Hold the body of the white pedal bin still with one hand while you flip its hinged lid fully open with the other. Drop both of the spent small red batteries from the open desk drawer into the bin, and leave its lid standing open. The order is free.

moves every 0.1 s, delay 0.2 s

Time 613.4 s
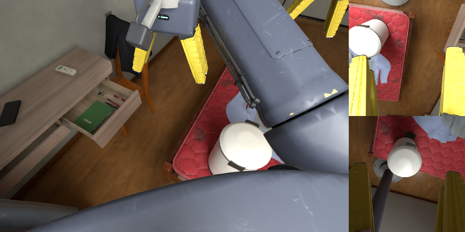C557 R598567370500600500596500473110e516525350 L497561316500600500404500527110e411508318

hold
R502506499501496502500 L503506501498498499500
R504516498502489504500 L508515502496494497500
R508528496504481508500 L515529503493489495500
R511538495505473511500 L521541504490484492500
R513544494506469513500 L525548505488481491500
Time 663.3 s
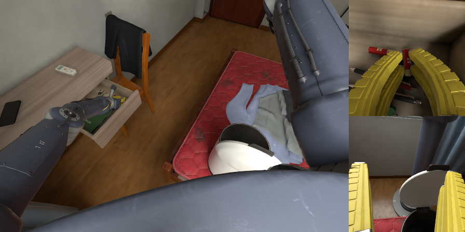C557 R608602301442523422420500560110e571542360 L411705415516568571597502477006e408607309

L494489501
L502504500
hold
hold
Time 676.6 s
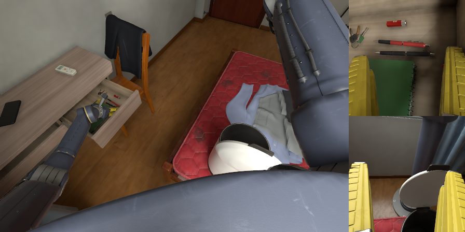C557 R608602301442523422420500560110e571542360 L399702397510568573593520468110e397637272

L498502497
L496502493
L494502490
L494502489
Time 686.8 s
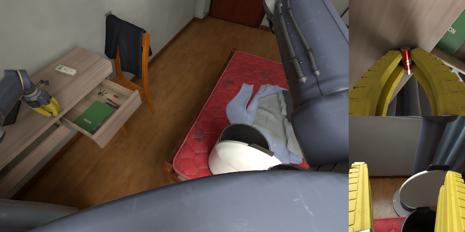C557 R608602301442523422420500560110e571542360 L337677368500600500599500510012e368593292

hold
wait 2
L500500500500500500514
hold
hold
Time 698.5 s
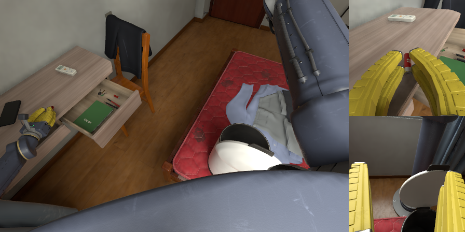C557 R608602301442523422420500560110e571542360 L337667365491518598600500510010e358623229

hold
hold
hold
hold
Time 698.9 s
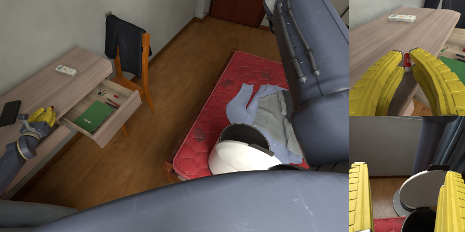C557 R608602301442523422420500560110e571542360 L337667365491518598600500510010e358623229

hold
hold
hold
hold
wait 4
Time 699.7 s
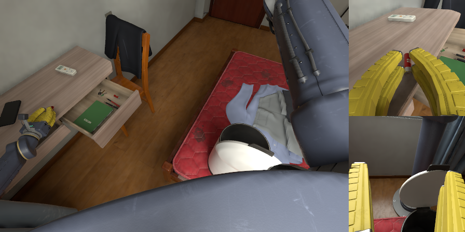C557 R608602301442523422420500560110e571542360 L337667365491518598600500510010e358623229

hold
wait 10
Le497496501
Le494492502
Le492490503
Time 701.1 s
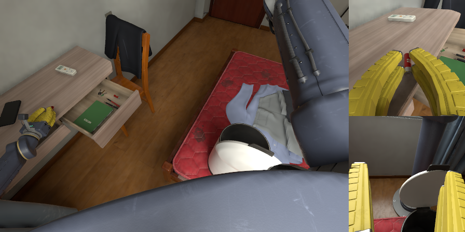C557 R608602301442523422420500560110e571542360 L337667365491518598600500510010e358623229

Le491489503
Le491488504
Le490487505
Le490486506
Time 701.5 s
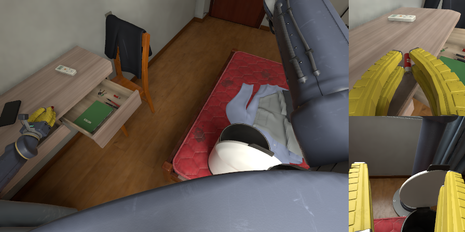C557 R608602301442523422420500560110e571542360 L337667365491518598600500510010e355620230

Le490485507
Le490485508
Le490484508
L504500500499500500500e492487507
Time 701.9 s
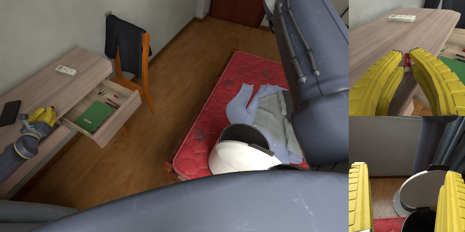C557 R608602301442523422420500560110e571542360 L337667365490518598600500510010e350613233

L512499500498500500500e496494500
L523498500497499500500e500501495
L532498501495499499500
L537497503495500499500
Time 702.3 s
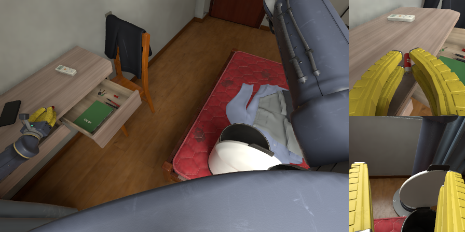C557 R608602301442523422420500560110e571542360 L341667365490519598600500510010e348610234

L541499508493500499500
L543503514492500499500
L543507520490500499500
L542510525488499498500
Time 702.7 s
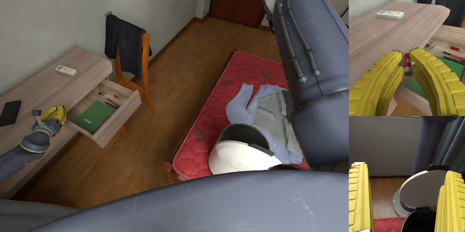C557 R608602301442524422420500560110e571542360 L354666366490526596599500511010e348609235

L542511528487499498500
L542512529487499498500
L542512529487499499500
L542511530487499499500
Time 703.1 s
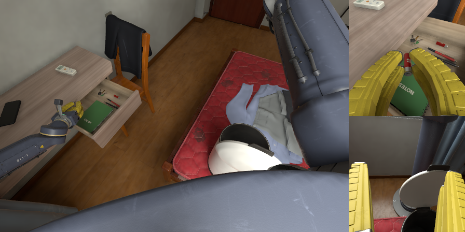C557 R608602301442524422420500560110e571542360 L374670378490542590599499512010e352605256

L543511530488499498500
L542511530488498498500
L540513530488498498500
L535515531489499499500
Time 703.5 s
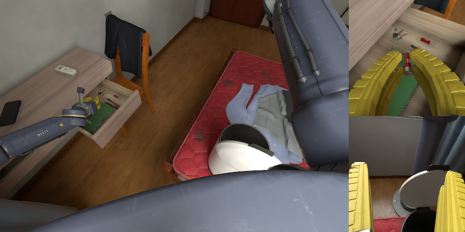C557 R608602301442524422420500560110e571542360 L392675390490557581599499513010e362603277

L527520531491499499500
L517523531494499499500
L508522527497500500500
L502519520499500500500
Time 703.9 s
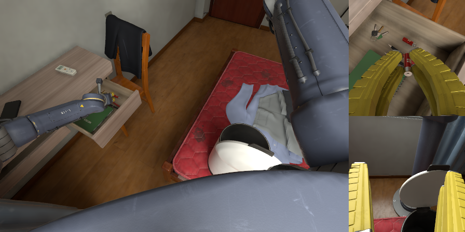C557 R608602301442524422420500560110e571542360 L404681402489567573599500515010e374602291

L499513512
L499506505
hold
hold
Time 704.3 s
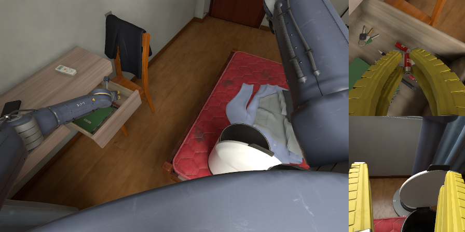C557 R608602301442523422420500560110e571542360 L406689411489570571599500515010e386604300

hold
hold
hold
hold
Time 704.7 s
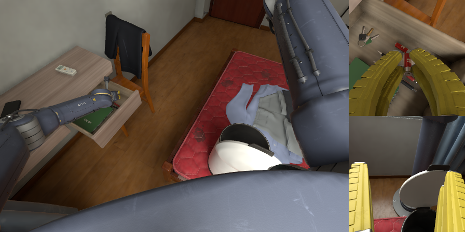C557 R608602301442523422420500560110e571542360 L406689411489569571599500515010e386604300

hold
hold
hold
hold
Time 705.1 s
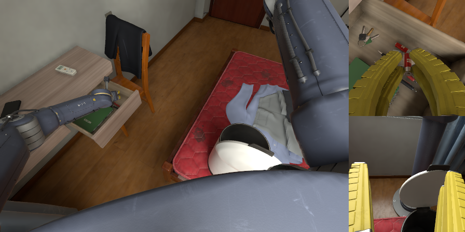C557 R608602301442523422420500560110e571542360 L406689411489569571599500515010e386604299

hold
hold
hold
hold
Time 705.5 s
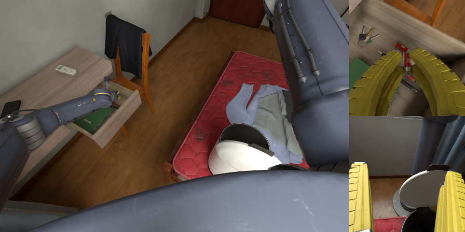C557 R608602301442523422420500560110e571542360 L406689411489569571599500515010e386604299

hold
hold
hold
hold
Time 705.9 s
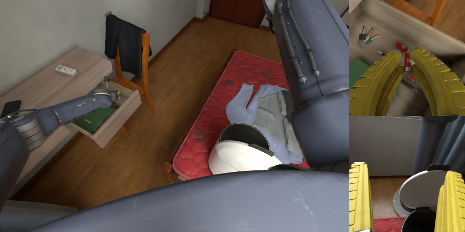C557 R608602301442523422420500560110e571542360 L406689411489569571599500515010e386604299

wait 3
L499506506
L497513512
L498517517
L498517518
L499514516
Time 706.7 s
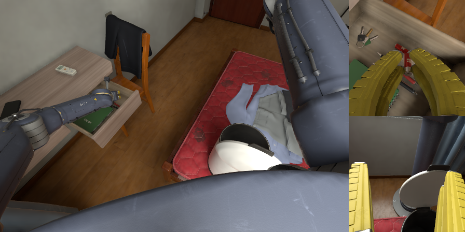C557 R608602301442524422420500560110e571542360 L405692414490569571599499515010e390605301

L499511513
L499508509
L500507506
L500506502
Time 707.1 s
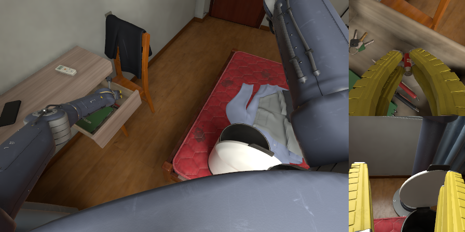C557 R608602301442524422420500560110e571542360 L405698421490569571599499515010e408608308

L500504500
L499502499
L498501497
L497500496
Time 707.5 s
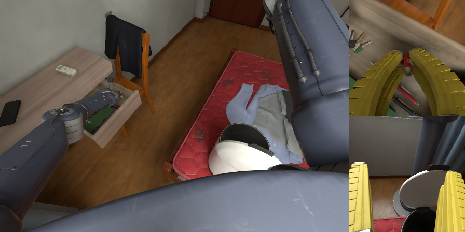C557 R608602301442524422420500560110e571542360 L405701421489569571599500515010e413609309

L497500495
L498500496
L498500496
hold
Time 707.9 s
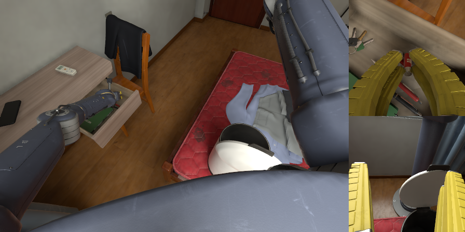C557 R608602301442523422420500560110e571542360 L404701420489569571599500515010e409609308

hold
hold
hold
L499500498
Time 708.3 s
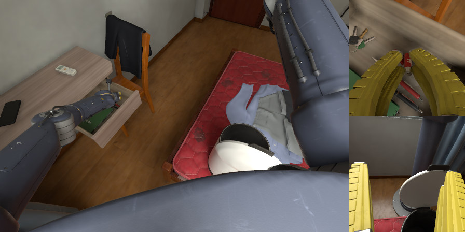C557 R608602301442523422420500560110e571542360 L403701419489569571599500515010e407609307

L499500496
L498500495
L498500495
L499500494
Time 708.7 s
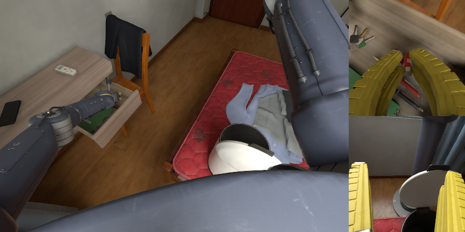C557 R608602301442523422420500560110e571542360 L403701418489569571599500515010e404609306

L498500494
L499497497
L501492499
L501486496
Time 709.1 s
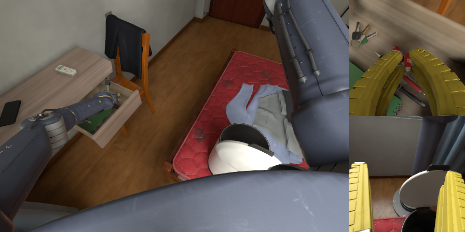C557 R608602301442523422420500560110e571542360 L402700416489569571599500515010e400609304

L502481490
L503476482
L504474478
L502482485
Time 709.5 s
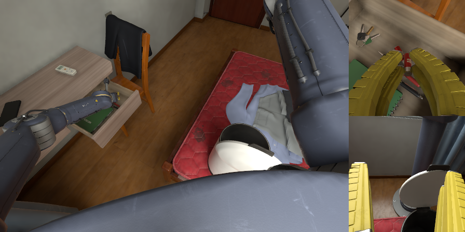C557 R608602301442523422420500560110e571542360 L403693412489569571599500515010e388606300

L501493495
hold
hold
L501491493
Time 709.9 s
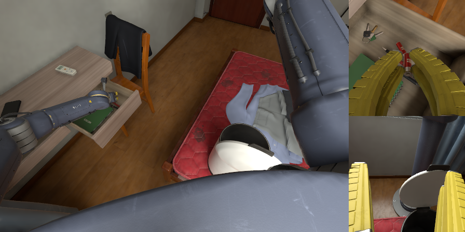C557 R608602301442523422420500560110e571542360 L404688408489569571599500515010e382604296

L503480485
L505467475499500499500
L511460470498499498500
L526461470496495495500
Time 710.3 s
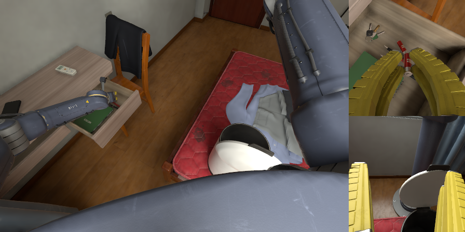C557 R608602301442523422420500560110e571542360 L405681402489569571599500515010e374601292

L542468475494492492500
L556479482491489489500
L564488488489487487500
L569492491489486487500
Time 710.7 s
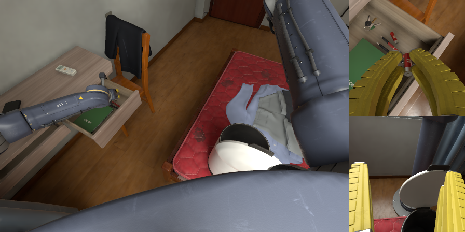C557 R608602301442523422420500560110e571542360 L417668392490574566597493523010e369597290

L569493492489486487500
L568493492489487486500
L568493492489487486500
L568493491489486486500
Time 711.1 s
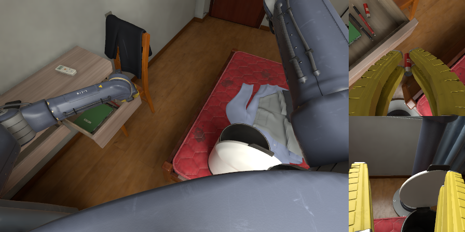C557 R608602301442524422420500560110e571542360 L448664388495586551586478546010e386599303

L568492491489486486500
L567492492489487486500
L568492492489487486500
L567493492489487487500
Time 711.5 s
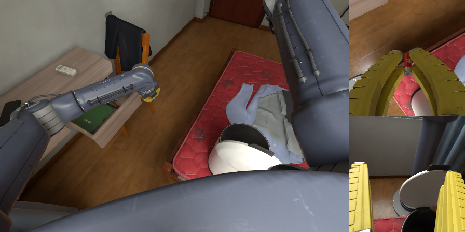C557 R608602301442524422420500560110e571542360 L477661384504593536570471566010e405600312

L567492491490486487500
L567492490490486486500
L566494489490487486500
L565496487490487486500
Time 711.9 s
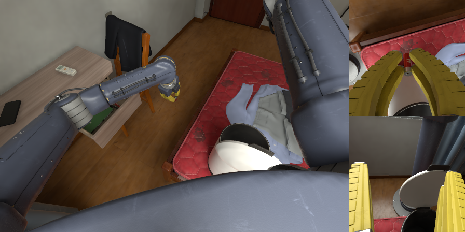C557 R608602301442524422420500560110e571542360 L505658380516596523549471582010e425601317

L564497483490487486500
L562499478491487487500
L559501476491488487500
L557504471491488487500
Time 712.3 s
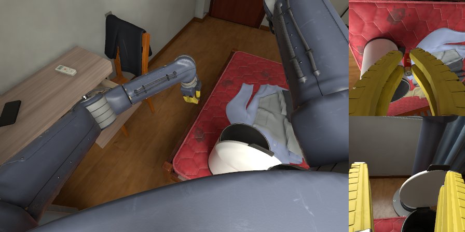C557 R608602301442524422420500560110e571542360 L532656374531594514527477594010e442603317

L553505468492488488500
L549508463492489489500
L545511460492490490500
L540513457493491490500
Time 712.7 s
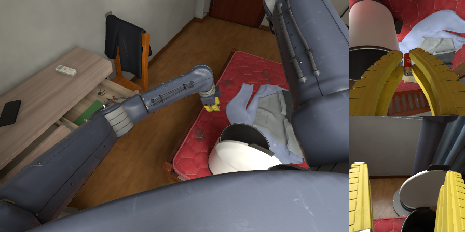C557 R608602301442523422420500560110e571542360 L552658362543590509509485598010e451608313

L535515455494492491500
L530516454495493492500
L525516456495494493500
L518513464496496495500e501515487
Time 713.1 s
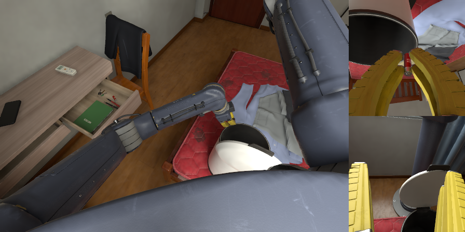C557 R608602301442523422420500560110e571542360 L569665342555583507494496600010e459622302

L511509475498497497500e497503498
L505505487499499499500e497498503
hold
hold
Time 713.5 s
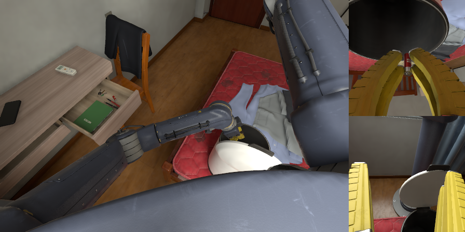C557 R608602301442523422420500560110e571542360 L575669331558581507489499599010e459625299

hold
hold
L500500500500500500526
hold
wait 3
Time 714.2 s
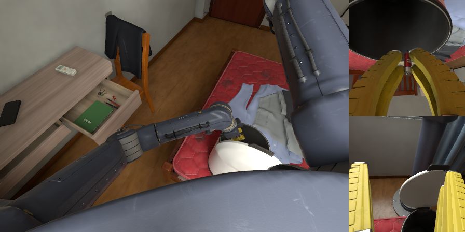C557 R608602301442523422420500560110e571542360 L575669330558581507489500599010e459625299

hold
hold
hold
L499499502
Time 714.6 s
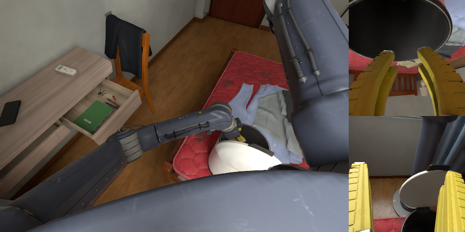C557 R608602301442523422420500560110e571542360 L575669330558581507489500599037e459625299

L496496510501501501500
L491492521502502502500
L483487534503504504500
L475484544504506506500
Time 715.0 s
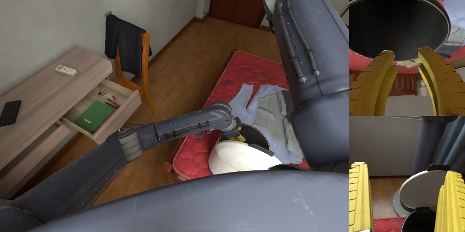C557 R608602301442523422420500560110e571542360 L574668332558581507490499599037e458624300

L468482550505507508500
L462483550506508510500
L456485547507509512500
L451488544507510513500
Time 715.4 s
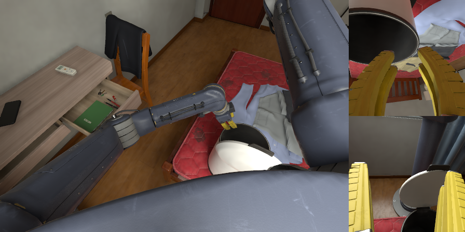C557 R608602301442524422420500560110e571542360 L563661351551586507499492600037e454611311

L447491539507510514500
L444494534507510514540
L440497529508511515540
L438499525508511516540
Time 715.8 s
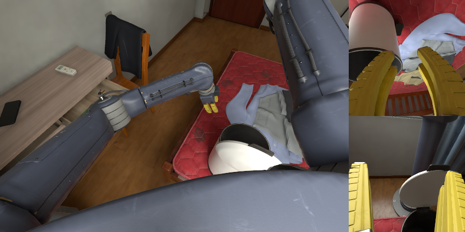C557 R608602301442523422420500560110e571542360 L542657369535593510516483597037e446600318

L437501520507511517540
L436503516507511517540
L434504514507511517540
L433506511507511517540
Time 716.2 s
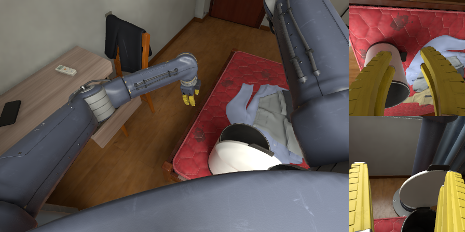C557 R608602301442523422420500560110e571542360 L516656379516597517536479591059e433594321

L434507510507510516532
L434507509508510516500
L434507508508511517500
L434506508507511517500
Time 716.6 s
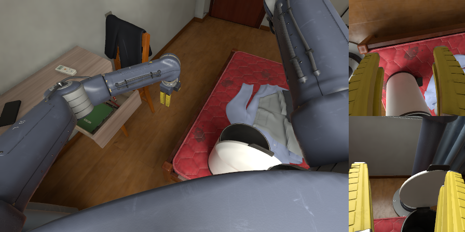C557 R608602301441523422420500560110e571542360 L491658383499597525552479583088e421592320

L435507509507510517500
L434507509507510517500
L434507508508510517500
L434506508508510516500
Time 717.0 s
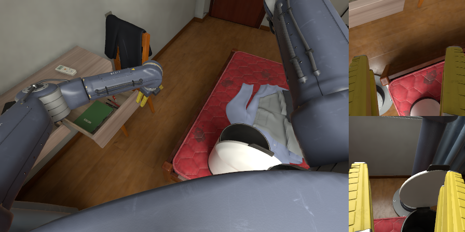C557 R608602301441523422420500560110e571542360 L464661386481591537569485571110e405591316

L434507509507511516500
L435506509507511517500
L435506509508511517500
L435507508508510516500e470496482
